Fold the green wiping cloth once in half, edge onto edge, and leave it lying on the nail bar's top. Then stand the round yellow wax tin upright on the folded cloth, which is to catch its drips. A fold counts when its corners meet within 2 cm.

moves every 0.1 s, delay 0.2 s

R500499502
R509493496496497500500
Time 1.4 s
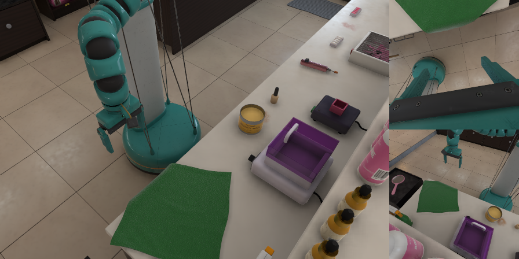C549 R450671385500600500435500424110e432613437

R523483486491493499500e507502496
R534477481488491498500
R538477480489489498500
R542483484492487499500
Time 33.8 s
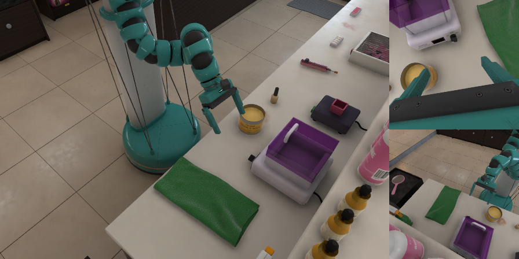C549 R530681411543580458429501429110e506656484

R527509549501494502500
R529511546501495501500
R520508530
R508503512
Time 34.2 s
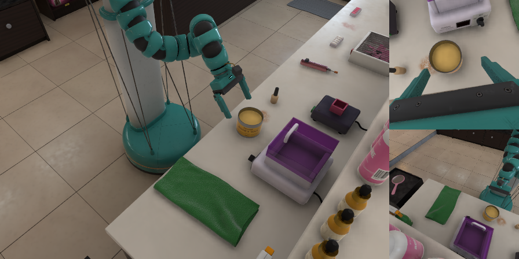C549 R540685431544582463436500423110e512658501

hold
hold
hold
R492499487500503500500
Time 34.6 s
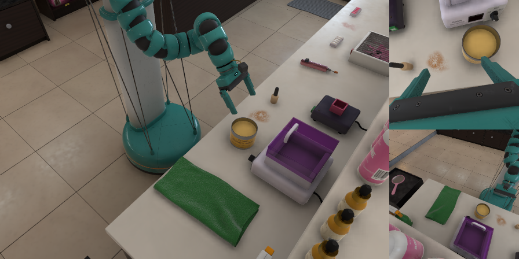C549 R544686436545582464437500422110e514659508

R485500472500506500500
R485504467500507500500
R491509470499506500500
R500514478499504500500
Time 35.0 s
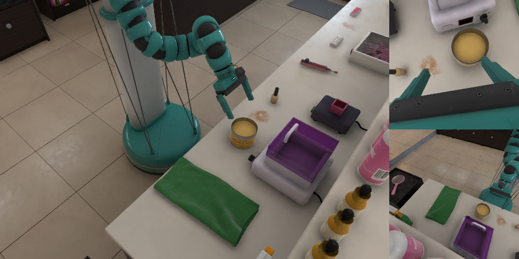C549 R540687428543582462433500426110e513660503

R507519486
R510521489
R511521489
R512522491
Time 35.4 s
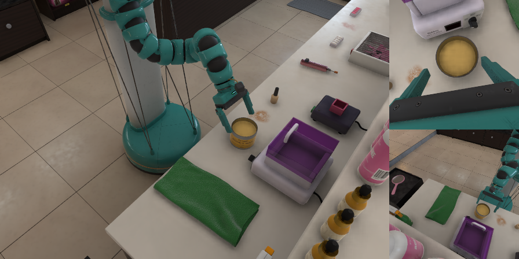C549 R540694419540582459429500429110e510665495

R511521492
R507513495
Re499516490
R501498502e500513492
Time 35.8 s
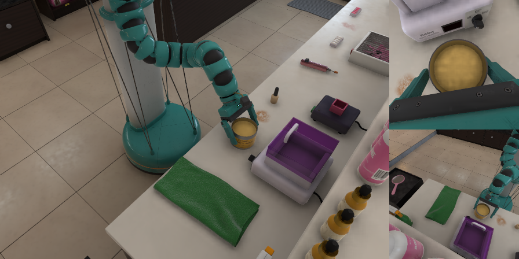C549 R545704414540582459429500429110e508671491

Re501513492
hold
hold
R498499495500500500460
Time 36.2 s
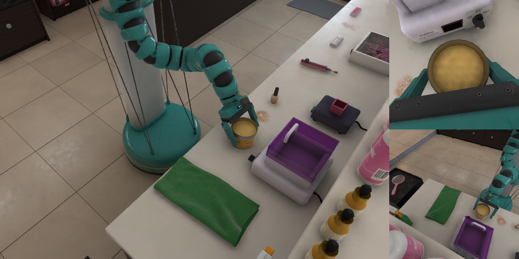C549 R545704414541582459429500429110e508676489

R497499490500500500460
R497499492500500500460
hold
R499498501500500500460
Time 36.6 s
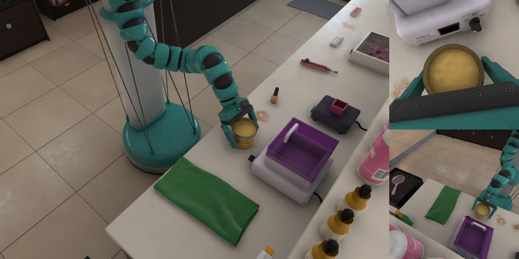C549 R545704411541582460429500429110e507676486

R500498501500500500490
R500498501499500500490
R499498502499500500490
hold
R500498501
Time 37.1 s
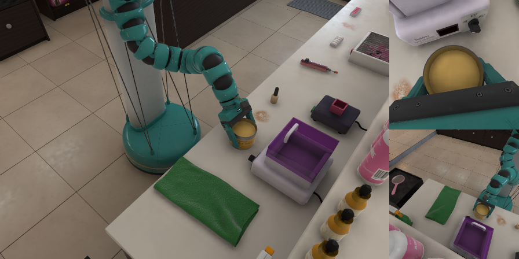C549 R544704411541582460429500429089e507676485

hold
R500498501500500500500
hold
hold
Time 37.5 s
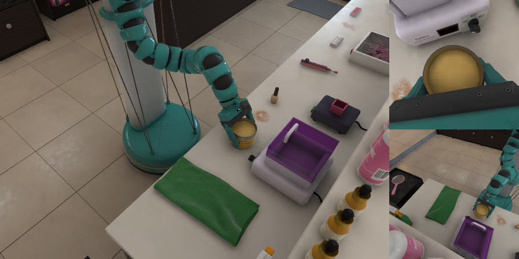C549 R544704411541582459429500429089e507676485

hold
hold
R500497502
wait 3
R495484500
R490471496
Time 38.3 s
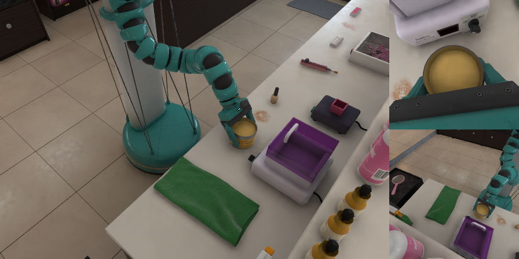C549 R544704411541582459429500429089e507675485

R482472487500502500500
R475481477500505500500
R468488467500508500500e486491471
R464492462500509500500
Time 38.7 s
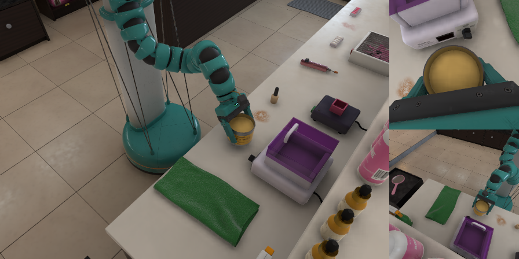C549 R540695408540582459428500430089e507671481

R464495459500508500500
R465497458500508500500e476496465
R467498456500508500500e473495464
R470498456499507499500
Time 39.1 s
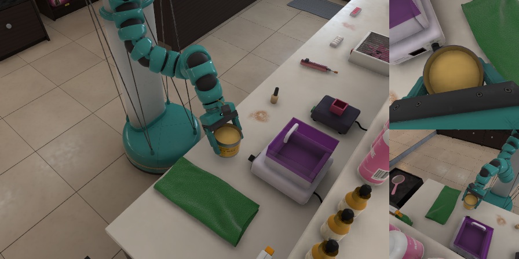C549 R526692392535582455421500439089e500669468

R471498454499507499500
R473499456499506499500
R476499462499506499500
R481502471499505499500
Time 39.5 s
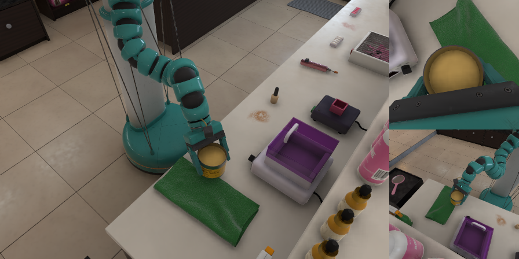C549 R513693372529582451414500448089e488667451

R489506483
R494510492
R498514499500500500500
R500514501
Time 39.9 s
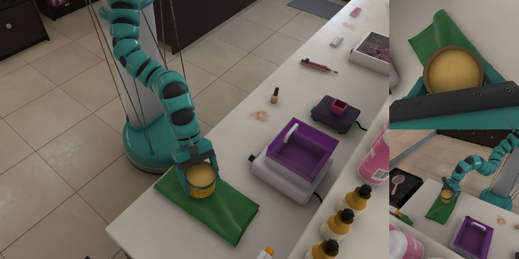C549 R505695359526582449411500454089e478667440

R501508502
hold
hold
hold
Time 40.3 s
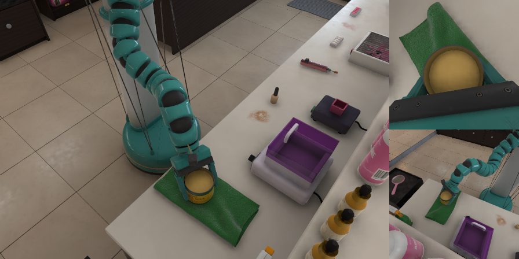C549 R504701358526582449411500454089e477671440

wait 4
R500499501
hold
hold
R500498502
R501499502500500500521
hold
hold
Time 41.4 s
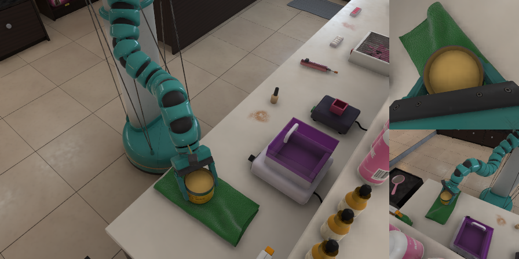C549 R505701358526582449411500454089e477671440

hold
R499497502
R496489507
R494480513
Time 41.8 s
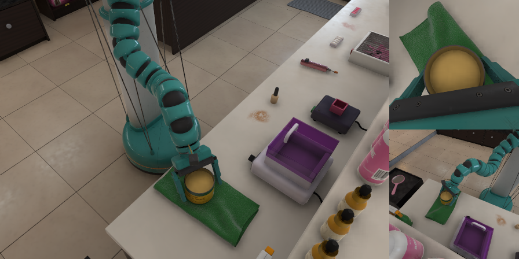C549 R505701358526582449411500454110e477671440

R493475516
R492475517
R491474516
R491473518e507484509
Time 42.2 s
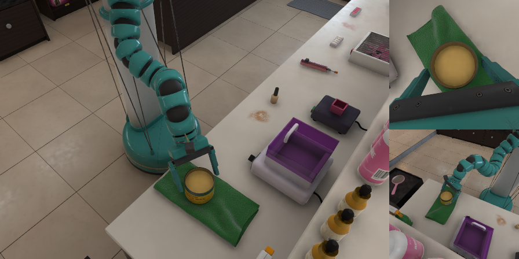C549 R502693363527582449411500454110e479669443

R490469520e508478511
R490468521e508478510
R494478514e505486506
R498490506e501494501
